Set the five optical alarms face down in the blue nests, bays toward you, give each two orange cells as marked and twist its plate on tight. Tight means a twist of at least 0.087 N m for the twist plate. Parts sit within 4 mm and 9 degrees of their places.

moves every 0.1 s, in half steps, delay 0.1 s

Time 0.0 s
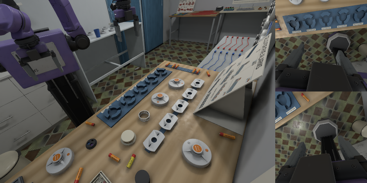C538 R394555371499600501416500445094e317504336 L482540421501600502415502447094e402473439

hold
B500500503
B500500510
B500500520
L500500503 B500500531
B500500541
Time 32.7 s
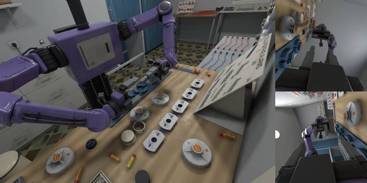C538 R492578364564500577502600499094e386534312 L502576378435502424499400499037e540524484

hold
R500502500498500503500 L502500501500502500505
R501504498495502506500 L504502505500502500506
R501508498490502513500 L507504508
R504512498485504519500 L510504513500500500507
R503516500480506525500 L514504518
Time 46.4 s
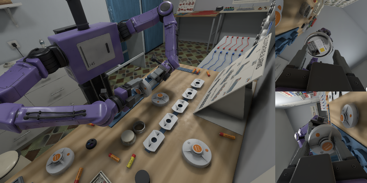C538 R495578365563511576495599489072e380548312 L505579373434501425535412468073e540524477

L497496485530498533500
L497496485529498535497
L498496486530498533500
L498496486528500532500
L497496488527500531500
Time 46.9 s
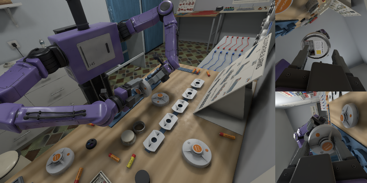C538 R495578365563511576495599489072e380548312 L505578370434501425554431452067e540523474

L496496489522500527500e498492483
L496498492517500521500
L499498494512500514503
hold
L501500498503500502494
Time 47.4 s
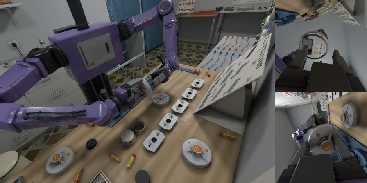C538 R495578365563511577495599489072e380548312 L505578367434501425564448443070e540521471

L500500500
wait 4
L498500499
L495498496
L492498491
L489498489
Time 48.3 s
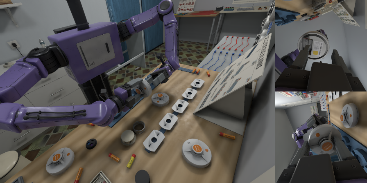C538 R495578365563511577495599489072e380548312 L505578367434501425564449443064e540521470

L485498486500498500500
L485498486
L487498487
L490500490
L493500492
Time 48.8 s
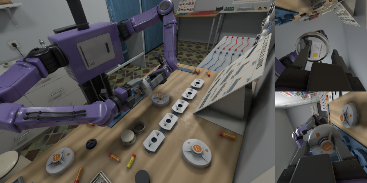C538 R495578365563511576495599489072e380548312 L502578364435501424565449443064e540521468

L496500495
hold
hold
hold
L500500500500500500479
